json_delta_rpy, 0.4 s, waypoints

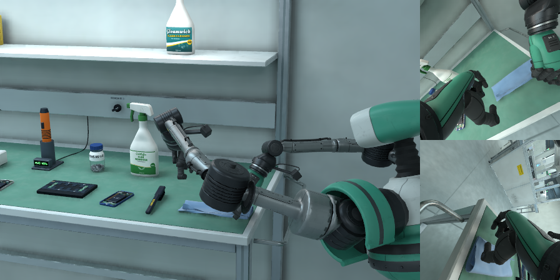R 531 248 836, 37 19 -91, -58 82 -6, 20, tips 17 22 106, 17 71 107, 7 43 74, -10 40 66, -22 39 60. L 621 371 950, 0 1 -100, -69 73 1, 29, tips 16 -17 107, 16 -78 108, 6 -44 75, -10 -40 66, -21 -39 59. Camera -735 1039 1493, 84 -46 -27, -48 -88 0

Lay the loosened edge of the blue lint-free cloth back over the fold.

{"right": {"position": {"x": -25.5, "y": -1.6, "z": 60.6}, "grip": 0.20, "thumb": {"thumb_x": 0.3, "thumb_y": 0.3, "thumb_z": -0.4}, "index": {"index_x": -0.1, "index_y": 0.1, "index_z": -0.1}, "middle": {"middle_x": 0.0, "middle_y": 0.0, "middle_z": 0.1}, "ring": {"ring_x": -0.1, "ring_y": 0.0, "ring_z": -0.1}, "little": {"little_x": 0.6, "little_y": 0.1, "little_z": -0.6}}, "left": {"position": {"x": -0.1, "y": 0.1, "z": 0.3}, "grip": 0.31, "thumb": {"thumb_x": -1.0, "thumb_y": 0.6, "thumb_z": 0.3}, "index": {"index_x": -0.2, "index_y": -0.1, "index_z": 0.0}, "middle": {"middle_x": 0.3, "middle_y": -0.2, "middle_z": -0.6}, "ring": {"ring_x": -0.1, "ring_y": 0.1, "ring_z": -0.6}}}
